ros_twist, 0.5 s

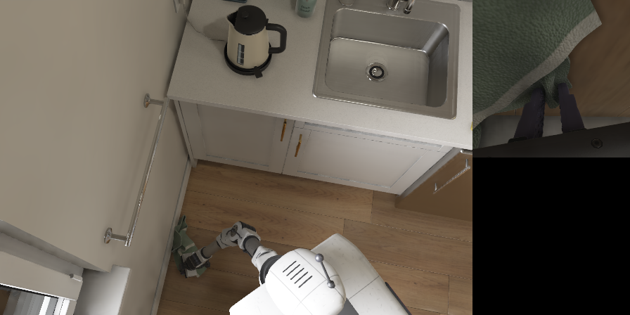R 583 275 18, 14 42 -90, -95 33 0, 18. Camera 158 211 2470, 30 -19 -94, -56 -83 -1

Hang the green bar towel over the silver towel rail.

twist: {linear: {x: -0.002, y: -0.005, z: 0.000}, angular: {x: -0.01, y: -0.01, z: 0.00}}
gripper: {position: 0.004}
